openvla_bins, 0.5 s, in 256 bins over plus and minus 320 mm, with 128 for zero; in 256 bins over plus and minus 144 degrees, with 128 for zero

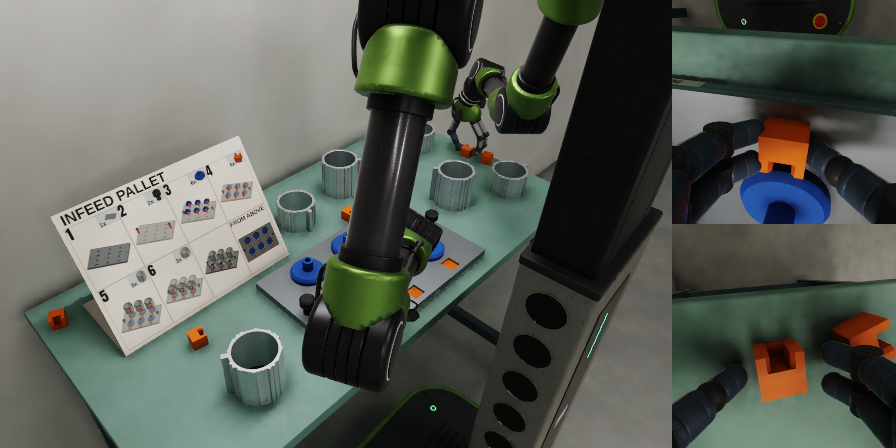R 396 -230 1629, 16 86 48, 70 25 -67, 48, tips 0 -33 146, 12 32 147, -12 32 147. L 80 186 1086, 0 57 82, -75 55 -38, 25, tips 0 21 145, 12 -21 146, -12 -21 146. Base. Camera 864, 0 -78 -62

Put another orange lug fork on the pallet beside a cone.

128 128 129 128 128 128 26 128 134 127 128 123 127 128 123 127 128 127 127 128 128 128 71 128 135 130 128 122 129 128 122 129 128 128 128
